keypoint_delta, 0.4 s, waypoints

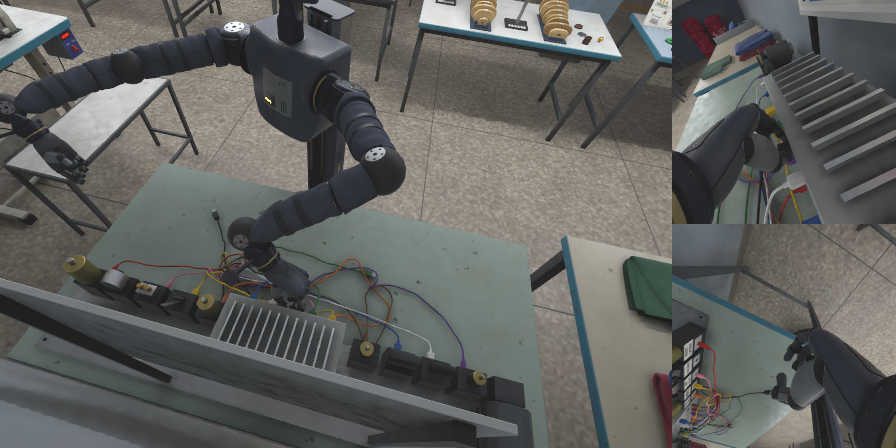R -679 707 622, 84 34 -41, -31 94 14, 10, tips 18 29 107, 18 65 108, 6 43 74, -10 41 66, -22 40 59. L -67 746 261, -1 95 -32, -95 9 28, 3, tips 15 -34 124, 16 -59 125, 7 -45 63, -10 -43 56, -22 -41 51. Base. Camera 862, 4 82 57, 100 -5 0

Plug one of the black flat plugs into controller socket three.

R500501498500500499500500499t500500499i500501500m500500500r500500500l500500500 L498501492504500496496501499t508476490i504522490m500500500r500500500l501500501
